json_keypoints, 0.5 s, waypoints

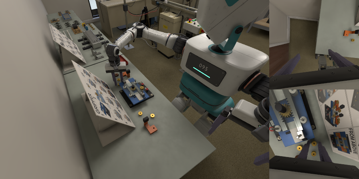R 465 -367 22, 0 0 -100, 88 -47 0, 36. L 346 293 207, 0 0 -100, 23 -97 0, 128. Base. Camera 684 266 651, -32 -60 -73, -85 52 -5
{"right": {"points": [465.4, -367.4, 142.2, 440.3, -353.9, 22.4, 489.6, -380.1, 22.1]}, "left": {"points": [345.6, 292.9, 327.1, 362.9, 220.9, 207.1, 329.0, 365.0, 207.2]}, "base": [0.0, 0.0, 0.000]}

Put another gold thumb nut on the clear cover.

{"right": {"points": [464.1, -366.9, 137.5, 455.7, -362.4, 17.5, 473.4, -371.8, 17.6]}, "base": [-0.1, 0.0, 0.000]}
